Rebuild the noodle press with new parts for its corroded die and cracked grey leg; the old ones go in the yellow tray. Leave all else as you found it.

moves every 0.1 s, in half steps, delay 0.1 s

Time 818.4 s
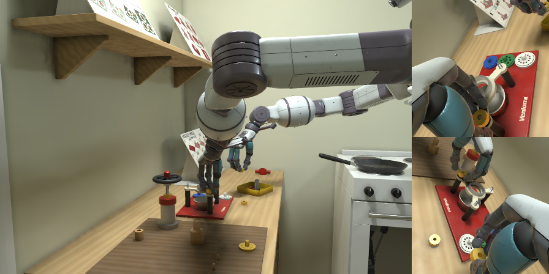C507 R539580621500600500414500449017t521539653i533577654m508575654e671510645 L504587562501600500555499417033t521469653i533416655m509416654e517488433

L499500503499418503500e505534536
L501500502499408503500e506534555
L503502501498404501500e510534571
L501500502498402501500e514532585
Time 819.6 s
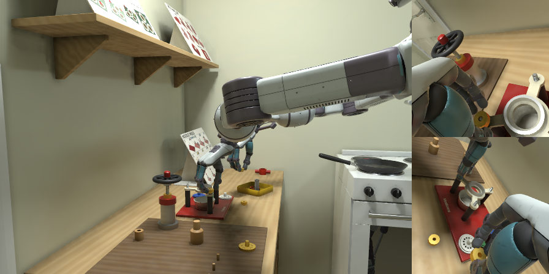C507 R539580621500600500414500449017t521539653i533577654m508575654e671510645 L503587562500600500579500561033t521469653i533416655m509416654e526506468

hold
hold
hold
Lt500499500i500502500m500501500
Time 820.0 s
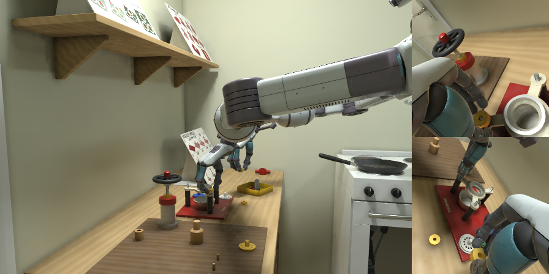C507 R539580621500600500414500449017t521539653i533577654m508575654e671510645 L503587562500600500579500561033t521469653i533416655m509416654e526506468

Lt500495500i500506500m500505500
hold
Lt500496500i500506500m500505500
Lt500497500i500506500m500505500
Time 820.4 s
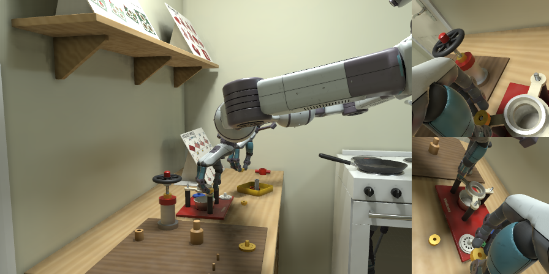C507 R539580621500600500414500449017t521539653i533577654m508575654e671510645 L504587562500600500579500561023t522464653i533422655m509421654e526506468

Lt500496500i500506500m500505500
L503500501500504500500t500499500i500502499m500501500
L503502501500522500500t500493498i499504498m500502498
L501502502500544500500t501488496i499506497m499505497
